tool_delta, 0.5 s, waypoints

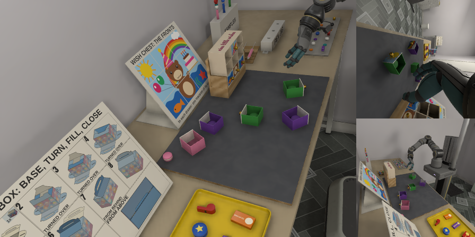R 274 564 966, -61 77 16, -24 1 -97, 47, tips 13 9 105, 18 69 105, 3 69 105. Base. Camera 677, -12 61 79, 98 19 0

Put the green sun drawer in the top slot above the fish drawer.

R568541483485512481521t500489500i500510500m500511500
